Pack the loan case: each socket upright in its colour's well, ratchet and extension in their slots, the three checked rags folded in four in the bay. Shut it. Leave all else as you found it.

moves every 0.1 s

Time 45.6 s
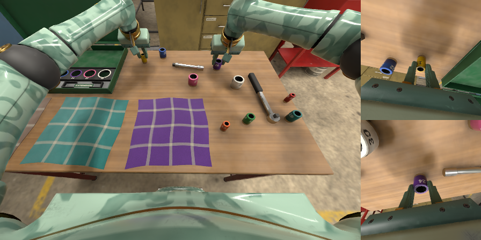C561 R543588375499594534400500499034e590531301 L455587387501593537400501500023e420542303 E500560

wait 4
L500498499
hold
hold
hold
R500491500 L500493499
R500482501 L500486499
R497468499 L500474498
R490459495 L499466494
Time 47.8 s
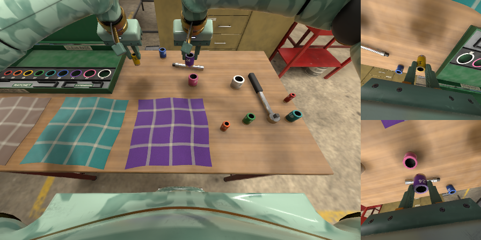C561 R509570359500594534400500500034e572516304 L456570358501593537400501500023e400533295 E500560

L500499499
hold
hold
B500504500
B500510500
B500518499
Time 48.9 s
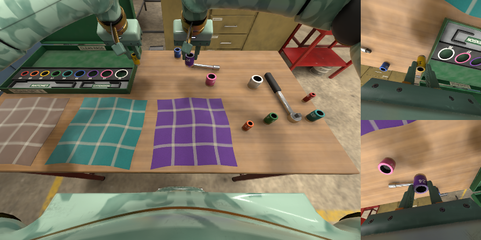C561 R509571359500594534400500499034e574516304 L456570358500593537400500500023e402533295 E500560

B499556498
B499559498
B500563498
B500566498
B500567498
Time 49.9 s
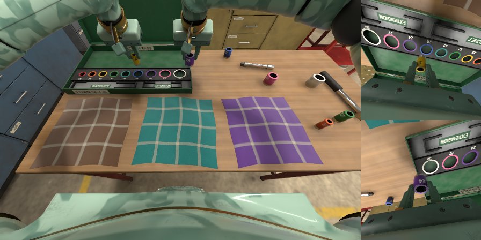C561 R509570359500594534400500500034e575516304 L457570358501593537400501500023e403533295 E500560

B500558498
B500554498
B500549499
B499543499
B499537499
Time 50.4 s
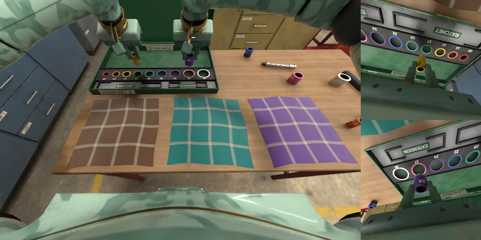C561 R509571359500594534400500500034e574516304 L457570358501593537400501500023e402533295 E500560

B500530499
B500522499
B500514500
B500507500
hold
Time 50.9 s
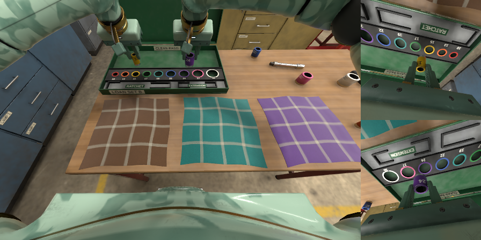C561 R509571359500594534400500500034e572516304 L457570358501593537400501500023e400533295 E500560

hold
hold
hold
R496504499 L496505499
R491510499500499500500 L491512498500499500500
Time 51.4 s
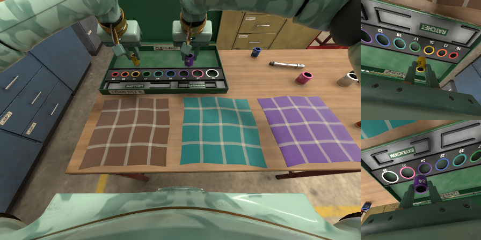C561 R508572359500594534400500499034e571517305 L455571358500593537400500500023e399533295 E500560

R487518500 L487519499500498500500
R486521500500499500500 L485521499501498500500
R491517499 L490518499
R496509499 L496510499
L500503499
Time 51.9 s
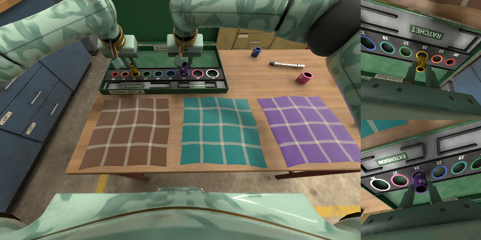C561 R504580359500594534400500498034e567522306 L451580358500593538400500498023e395539292 E500560

R501500499
R500499499
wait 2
R501498500 L500500499
R501499500 L500501499
R501502500 L500504499
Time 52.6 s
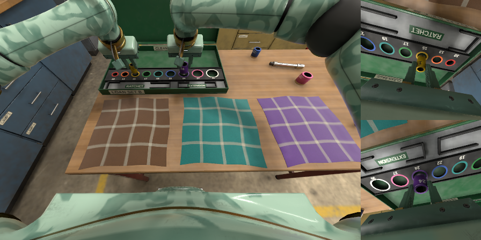C561 R504580359499594534400500498034e567522306 L451580358500593538400500498023e395539292 E500560

R501505499 L500506499
R502507500 L500507499
R501507500 L500507499
R501507500 L501507498
R500506500 L500506498
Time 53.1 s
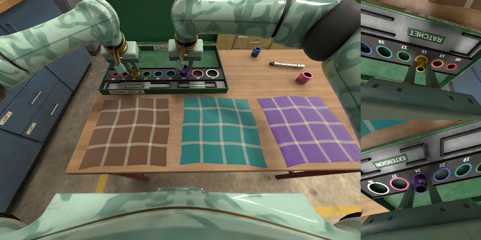C561 R504584360499594534400500498034e567524306 L451584358500593538400500498023e395541291 E500560

R501504500 L500505499
R501502499 L500503500
hold
hold
R501499500
hold
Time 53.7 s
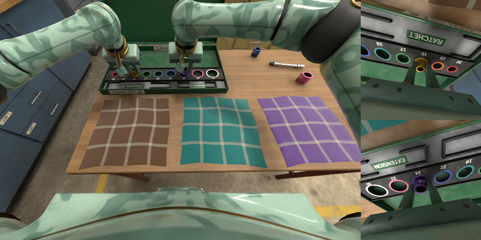C561 R504586360499594534400500498034e568525306 L451586358500593538400501498023e395542291 E500560

R501500500500499500514 L500500499500500500514
R501500500500499500511 L500500499500500500511
R500500499500500500500
hold
hold
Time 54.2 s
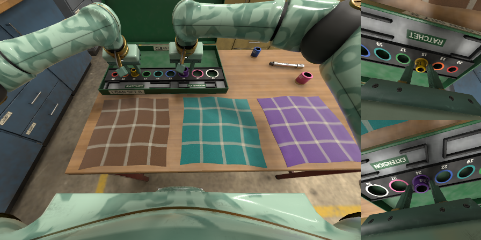C561 R504586360499594534400500498045e568526306 L451586358500593538400501498034e395542291 E500560

hold
R500498499 L500498500
R500492499 L500492500
R500483498500500500503 L501484501500500500503
R505472494 L501472505501500501500
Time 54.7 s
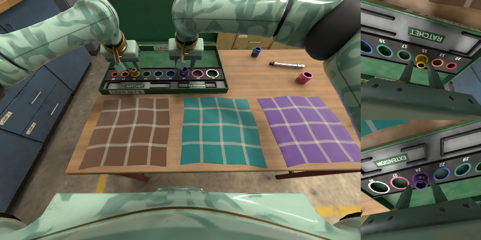C561 R504582359499594534400500498048e568524306 L451582359500593538400500498037e395541292 E500560

R512466488499500500508 L499465513502500501510
R525471480497500500500 L494471528505500500500
R536481473496500500508 L489482542506500500508
R540489469495500499500 L486489548507500501500
R538491470495500499503 L487489544507499501503
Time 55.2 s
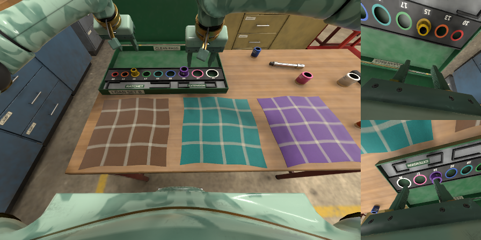C561 R519570347499596529400500497067e583515301 L446571377499589545400500498057e401536296 E500560

R530493477496500499500 L490491533506499500500
R520494486497500500500 L493493522505500500500
R510498493 L496497512
hold
hold
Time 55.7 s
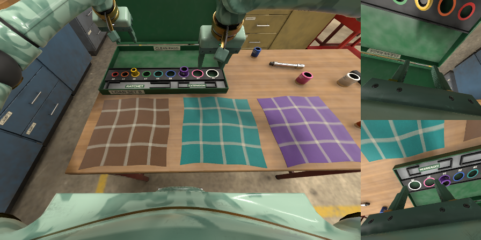C561 R527569342499596526400500497067e593513297 L444568385499587550400500498057e406536298 E500560

R500499499
hold
B500497500
B500491500
B500483500
B500476501
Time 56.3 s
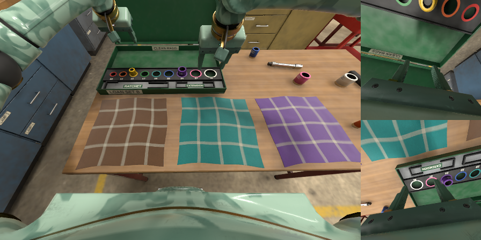C561 R527569342499597526400500497067e593513297 L444569385499587550400500498057e406537298 E500560

B500469501
B500463501
B500456501
B500451501
B500446501
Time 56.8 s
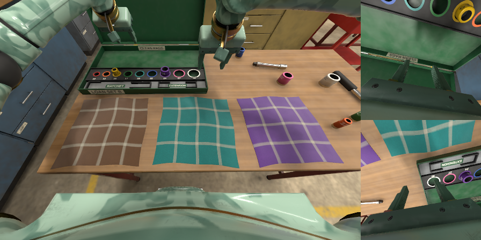C561 R527569342499597526400500497067e592513297 L444569385499587550400500498057e406537298 E500560

B500440501
B500436502
B500433502
B500431501
B500429501
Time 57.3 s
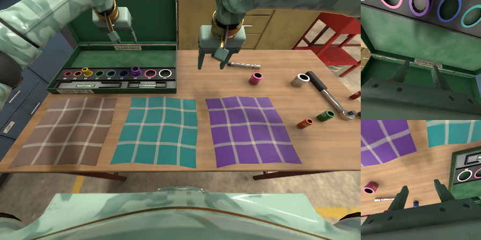C561 R527569342499597526400500497067e592513297 L444569385498587550400500498057e406537298 E500560

B500427502
B500426502
B500427501
L500499500 B500428501
B500430501
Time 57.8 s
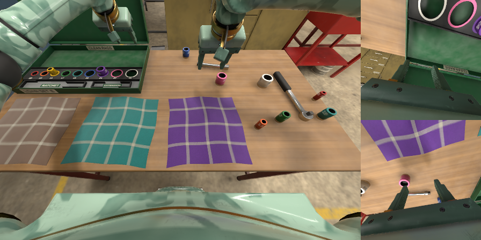C561 R527569342499597526400500497067e592513297 L444569385498587550400500498057e406537298 E500560

B500432502
B500435502
B500439501
B500443501
B500448501
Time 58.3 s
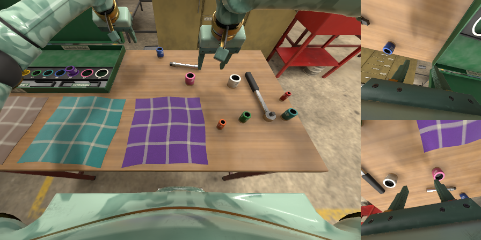C561 R527569342499597526400500497067e592513297 L444568385498587550400500498057e406536298 E500560

B500454501
B500459501
B500466501
B500473500
B500480500
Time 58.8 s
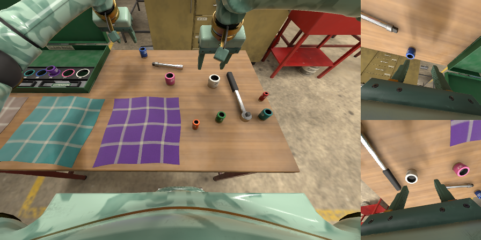C561 R527569342499597526400499497067e592513297 L444568385498587550400499497057e405536298 E500560

B500487500
B500494500
hold
hold
hold
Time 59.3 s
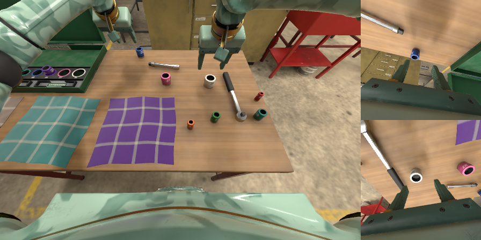C561 R527569342499597526400500497067e593513297 L444569385498587550400500498057e406536298 E500560

hold
hold
hold
R502504502 L502503505
R505511505500501500500 L504508512
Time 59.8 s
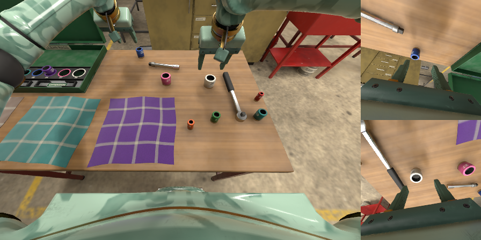C561 R527570343499597526400500497067e593513298 L444569387499587550400500498057e407537299 E500560

R509521510 L507515523500501500500
R511528513500502500500 L510519530
R509528510 L510524528501501500500
R505524504 L508526521501501500500
R501520500 L503524511501501500500
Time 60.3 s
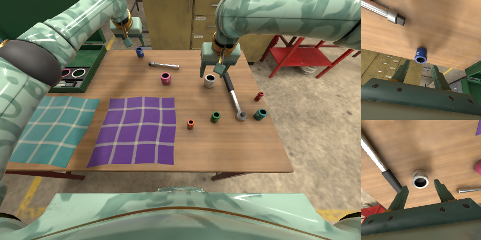C561 R531583347500597526400500500067e594521299 L448581399500587549400500499057e422540304 E500560

R500517499 L500520504
R500512500 L499514500
R499507500 L500510498
R499503500
hold
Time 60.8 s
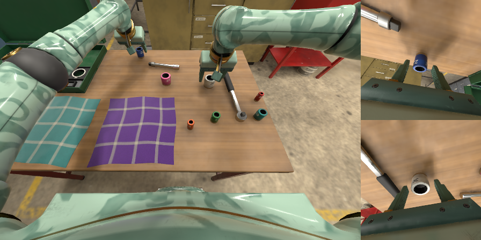C561 R531588348500597526400500500067e594525299 L448587399500587550400500500057e423544304 E500560

hold
R500499499500500500460 L500499499500500500460
R500499499500500500460 L500499499500500500460
R500499499500500500460 L500500500500500500460
R500499499500500500490 L500500500
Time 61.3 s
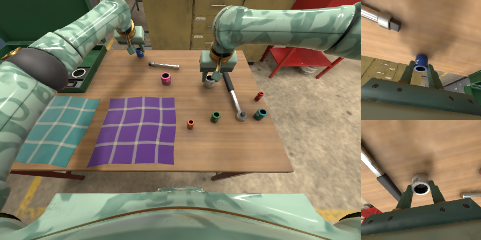C561 R531588348500597526400500500042e594525300 L448587399500587550400500500034e423543304 E500560

R500499500500500500490
R500499500500500500490
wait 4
R500496500 L500493499
R500491500 L500485498
R499482499 L502470496
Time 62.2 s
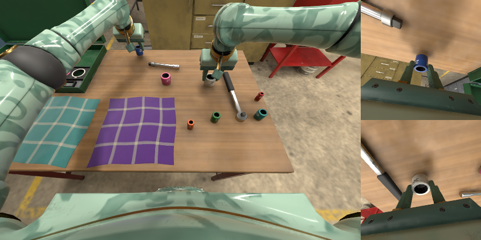C561 R531586348500597526400500500042e594524299 L448584399499587550400500500034e423542303 E500560

R498474499 L506462491
R496470502 L514466479e484486496
R493472506 L520477467
R489477510 L523487459
R486481513 L525493457
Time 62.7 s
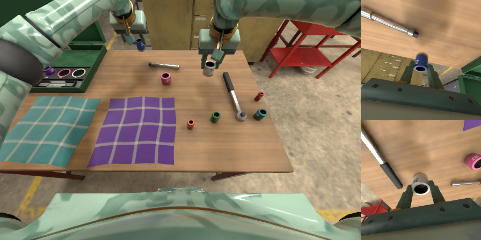C561 R527574351500597525400500500042e590518300 L457571385500586550400500500034e414538302 E500560

R483488515 L525496456
R482493516 L524496456
R481495517 L523496457500500499500
R482494515501501500500 L522497461
R486495511 L517498470
